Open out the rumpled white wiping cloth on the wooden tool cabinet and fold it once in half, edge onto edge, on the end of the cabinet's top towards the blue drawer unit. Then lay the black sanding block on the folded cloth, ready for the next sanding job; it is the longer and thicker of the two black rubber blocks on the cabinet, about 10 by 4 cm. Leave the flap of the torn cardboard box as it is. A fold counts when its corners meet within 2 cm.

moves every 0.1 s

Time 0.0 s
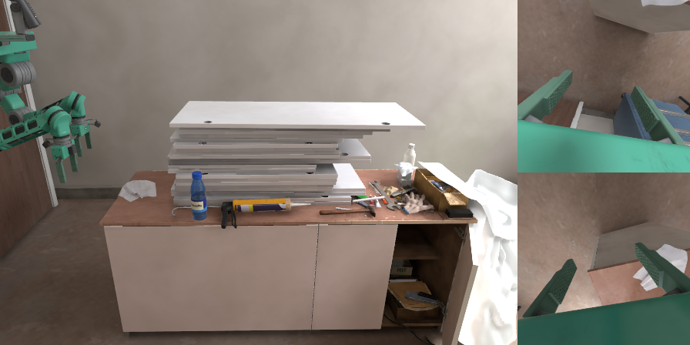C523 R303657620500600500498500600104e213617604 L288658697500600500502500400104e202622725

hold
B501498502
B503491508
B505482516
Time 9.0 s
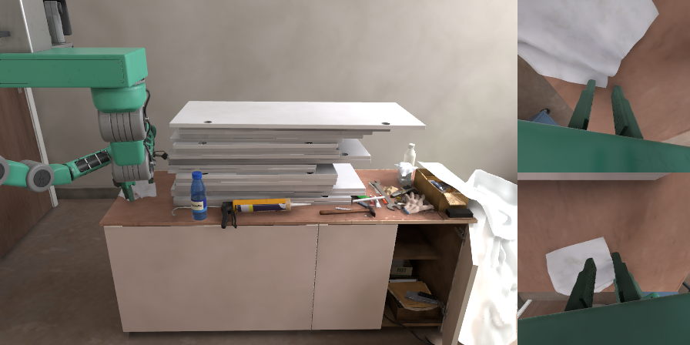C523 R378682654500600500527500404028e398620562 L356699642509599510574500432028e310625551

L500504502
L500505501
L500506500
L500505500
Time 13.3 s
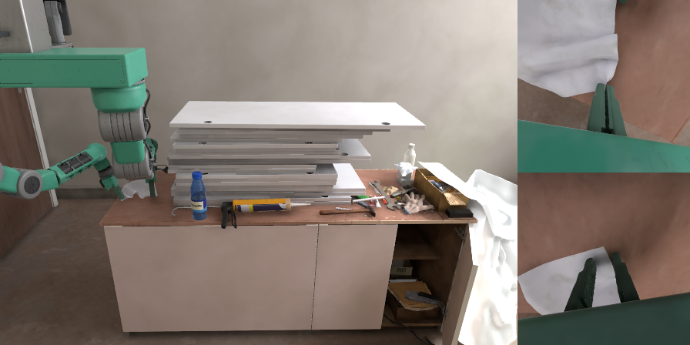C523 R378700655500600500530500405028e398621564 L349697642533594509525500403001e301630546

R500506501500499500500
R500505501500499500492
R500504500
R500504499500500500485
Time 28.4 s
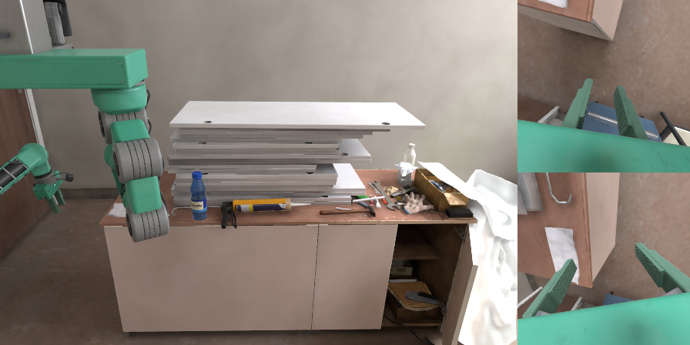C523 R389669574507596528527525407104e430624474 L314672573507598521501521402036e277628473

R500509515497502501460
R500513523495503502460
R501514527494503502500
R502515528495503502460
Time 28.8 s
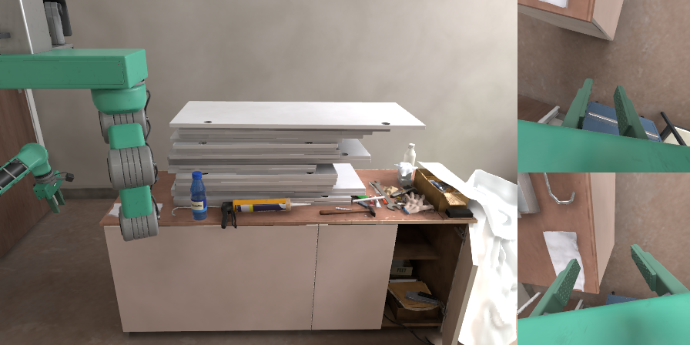C523 R389675584505598520523518404085e420630483 L314672573507598521501521402036e277628473

R502516527495503502460
R501516527494503502460
R501515528494504502460
R501515529495504501460
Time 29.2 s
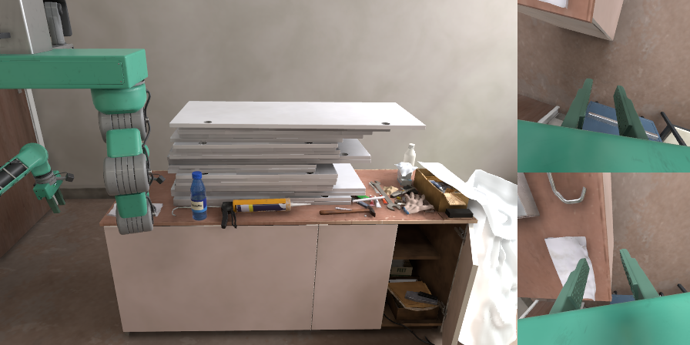C523 R390682596503599510517510402049e413634497 L314672573507598521501521402036e277628473

R501515528495503501460
R501515528495503502460
R502516527495504502465
R502515521496503501500
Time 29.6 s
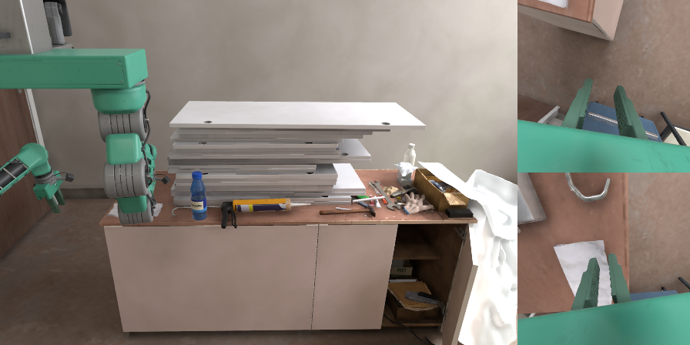C523 R391689608501600502512502401013e409636513 L314672573507598521501521402036e277628473

R502515514497502501500
R502516506
R503516500
R502514497
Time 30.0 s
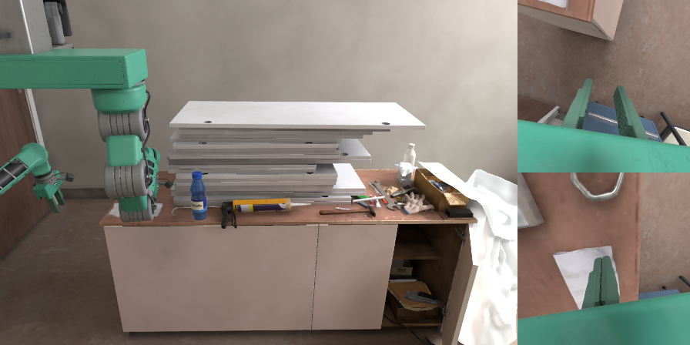C523 R392696610500600500511500401000e408637518 L314672573507598521501521402036e277628473

R501512496
R501511496
R501510496
R501508497
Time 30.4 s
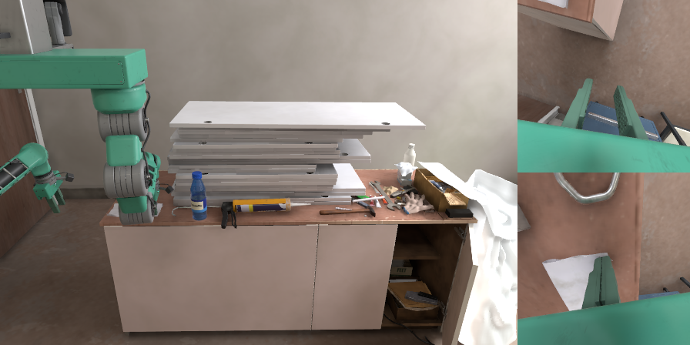C523 R392701609500600500511500401000e408638516 L314672573507598521501521402036e277628473

R500506498
R500503499
R500499499
R500493499
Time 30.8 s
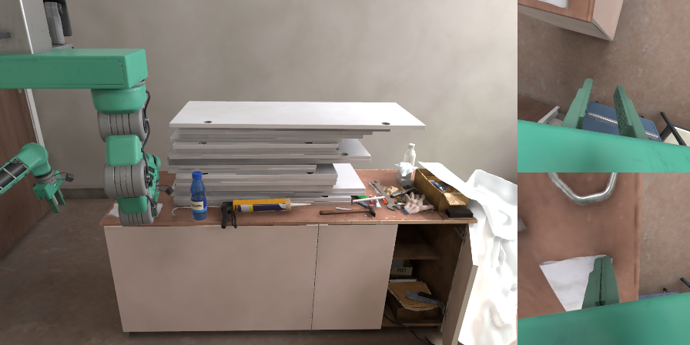C523 R392701608500600500511500401000e408638515 L314672573507598521501521402036e277628473

R499488498
R498481494
R496476490
R496477490
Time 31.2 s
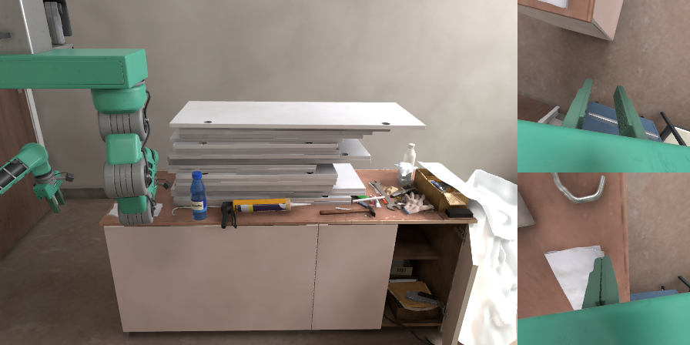C523 R391692605500600501511501401000e409637513 L314672573507598521501521402036e277628473

R497482492
R498490496
R499497499
hold
hold
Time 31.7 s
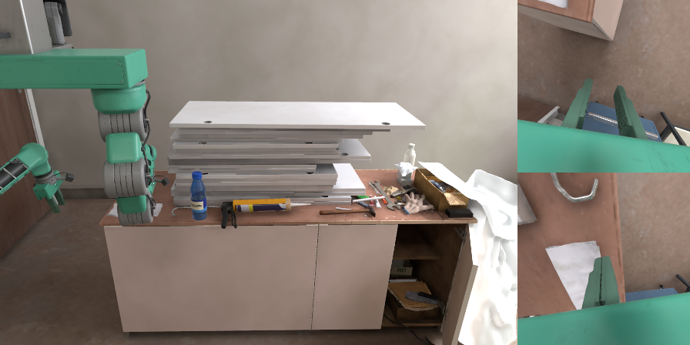C523 R390689604500600500511500401000e409635511 L314672573507598521501521402036e277628473

R501506503
R501512507
R501516511
R501518512
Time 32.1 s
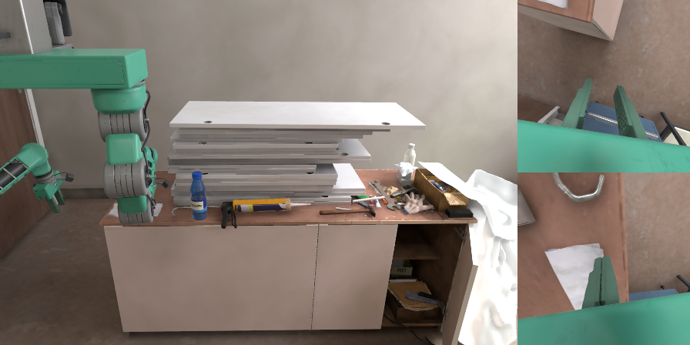C523 R391693606500600500511500401000e409636514 L314672573507598521501521402036e277628473

R501517509
R501513505500500500500
R501511502
R501510502
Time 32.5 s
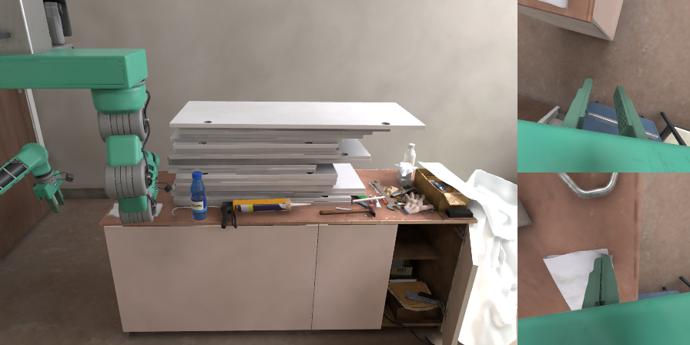C523 R391700609500600500511500401000e408637516 L314672573507598521501521402036e277628473

R501508501
R501505501
hold
R500501500
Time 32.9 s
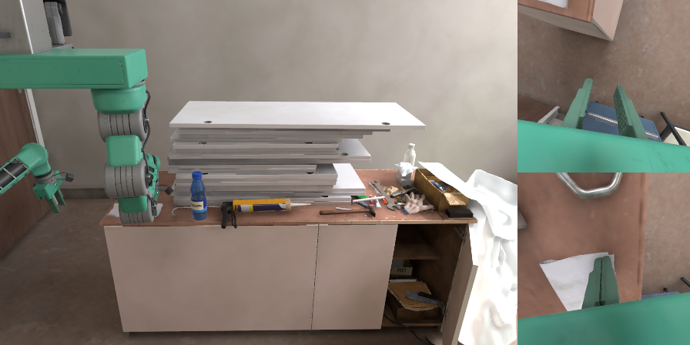C523 R392702609500600500511500401000e408638517 L314672573507598521501521402036e277628473

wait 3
R500499499
R500493499
R499486498
R499479493
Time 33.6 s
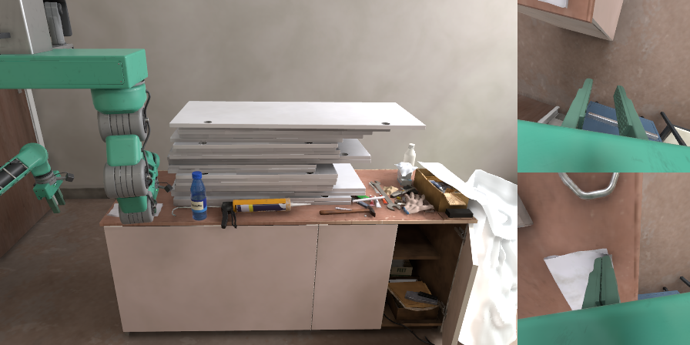C523 R391699609500600500511500401000e408637516 L314672573507598521501521402036e277628473

R498477487
R498477487
R499483489
R499490495
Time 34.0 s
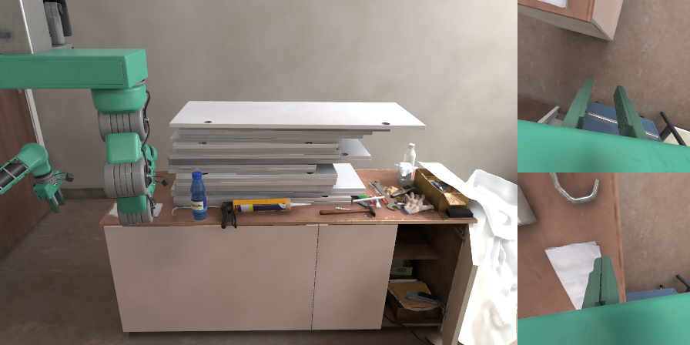C523 R391689603500600500511500401000e409635511 L314672573507598521501521402036e277628473

hold
hold
hold
R499497495501498499540
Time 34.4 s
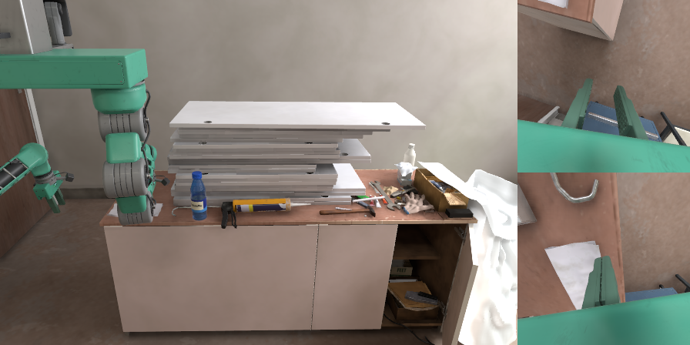C523 R391689603500600500511500401000e409635511 L314672573507598521501521402036e277628473

R499494490503495498540
R498490484506491495540
R497487479507489493540
R496485476508487493540
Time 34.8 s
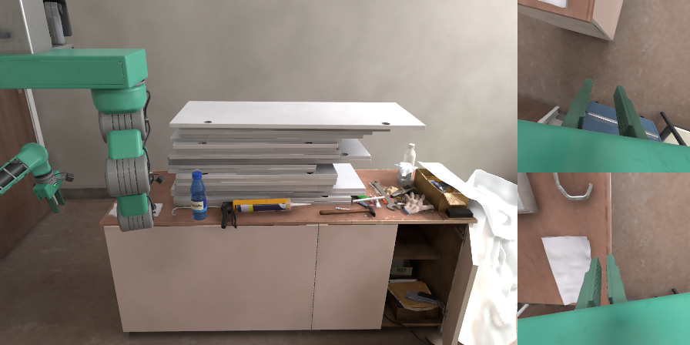C523 R389684596508599510525508404015e412635502 L314672573507598521501521402036e277628473

R496484476509486493540
R496484476509486492540
R496484477508487492540
R496484477508487492540e527496478 Le500499500
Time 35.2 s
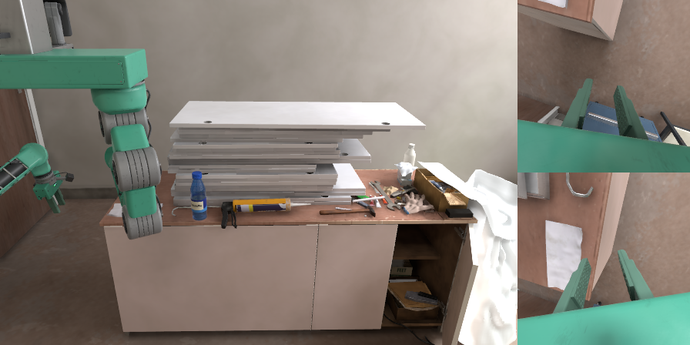C523 R388676585515595526546516413051e421632488 L314672573507598521501521402036e277628473

R495483477508486492540
R495484477508487493540
R495485478508488493540
R496488483506490494500
